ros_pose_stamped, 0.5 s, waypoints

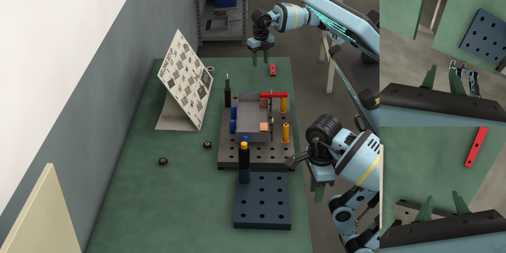R 369 -555 127, 1 0 -100, -93 -36 0, 46. L 391 399 236, 1 0 -100, 0 -100 0, 31. Base. Camera 726 1316 1165, -1 -81 -59, -100 6 -7
right_pose: {position: {x: 0.3687, y: -0.5548, z: 0.1269}, orientation: {x: -0.825, y: 0.565, z: -0.002, w: 0.001}}
right_gripper: {position: 0.0465}
left_pose: {position: {x: 0.3912, y: 0.3993, z: 0.2365}, orientation: {x: -1.000, y: 0.001, z: -0.003, w: 0.001}}
left_gripper: {position: 0.0315}
base: {forward: 0.0000, left: 0.0000, turn_left: 0.000}

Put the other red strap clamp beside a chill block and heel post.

right_pose: {position: {x: 0.2866, y: -0.6734, z: 0.0612}, orientation: {x: -0.653, y: 0.757, z: -0.003, w: 0.002}}
